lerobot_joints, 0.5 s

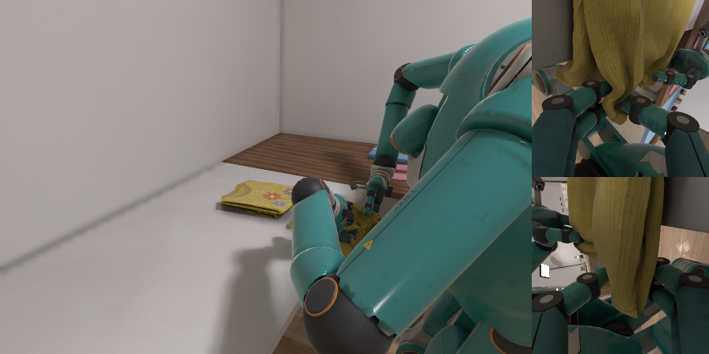R joints 69 67 -128 111 -140 -39 0, 246 -134 795, 0 94 -34, 2 -34 -94, 19, tips 0 -18 145, 12 18 147, -12 18 147. L joints 33 43 -52 118 -99 56 -35, 265 -12 821, -19 -75 -63, 7 -65 76, 0, tips 0 4 142, 12 -9 147, -12 -9 146. Torso joints 486. Base. Camera 118 694 1229, 44 -82 -37, -88 -48 -1
{"right_j1.pos": 69.5, "right_j2.pos": 67.0, "right_j3.pos": -127.9, "right_j4.pos": 110.5, "right_j5.pos": -140.4, "right_j6.pos": -38.7, "right_j7.pos": -0.4, "right_grip.pos": 15, "right_thumb_x.pos": 0.0, "right_thumb_y.pos": -18.0, "right_thumb_z.pos": 145.2, "right_index_x.pos": 11.5, "right_index_y.pos": 18.4, "right_index_z.pos": 146.6, "right_middle_x.pos": -11.5, "right_middle_y.pos": 18.3, "right_middle_z.pos": 146.9, "left_j1.pos": 32.8, "left_j2.pos": 42.9, "left_j3.pos": -51.8, "left_j4.pos": 117.7, "left_j5.pos": -98.6, "left_j6.pos": 56.3, "left_j7.pos": -35.3, "left_grip.pos": 0, "left_thumb_x.pos": 0.0, "left_thumb_y.pos": 4.4, "left_thumb_z.pos": 141.8, "left_index_x.pos": 11.5, "left_index_y.pos": -8.9, "left_index_z.pos": 146.6, "left_middle_x.pos": -11.5, "left_middle_y.pos": -8.7, "left_middle_z.pos": 145.9, "t1.pos": 486.0, "forward.pos": 0.0, "left.pos": 0.0, "turn_left.pos": 0.0}

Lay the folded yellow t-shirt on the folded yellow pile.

{"right_j1.pos": 69.3, "right_j2.pos": 66.9, "right_j3.pos": -127.9, "right_j4.pos": 110.1, "right_j5.pos": -140.5, "right_j6.pos": -38.9, "right_j7.pos": -0.3, "right_grip.pos": 6, "right_thumb_x.pos": 0.0, "right_thumb_y.pos": -12.2, "right_thumb_z.pos": 145.4, "right_index_x.pos": 11.5, "right_index_y.pos": 11.8, "right_index_z.pos": 146.8, "right_middle_x.pos": -11.5, "right_middle_y.pos": 10.1, "right_middle_z.pos": 146.7, "left_j1.pos": 32.8, "left_j2.pos": 42.9, "left_j3.pos": -51.8, "left_j4.pos": 117.7, "left_j5.pos": -98.6, "left_j6.pos": 56.3, "left_j7.pos": -35.3, "left_grip.pos": 0, "left_thumb_x.pos": 0.0, "left_thumb_y.pos": -10.2, "left_thumb_z.pos": 133.7, "left_index_x.pos": 11.5, "left_index_y.pos": 8.2, "left_index_z.pos": 138.0, "left_middle_x.pos": -11.5, "left_middle_y.pos": 6.9, "left_middle_z.pos": 138.0, "t1.pos": 486.0, "forward.pos": -0.2, "left.pos": 0.0, "turn_left.pos": 0.0}
